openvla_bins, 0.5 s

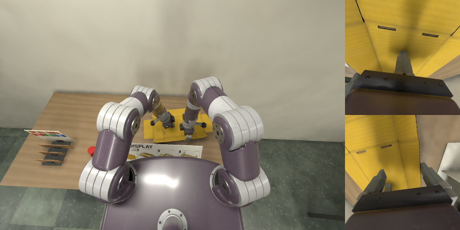R 89 111 931, 0 46 89, 10 88 -46, 94. L 0 75 996, 34 44 83, -8 -87 49, 0. Base. Camera 915, 0 -51 -86

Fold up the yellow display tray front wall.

128 126 127 128 128 128 255 128 128 128 128 128 128 0 128 128 128
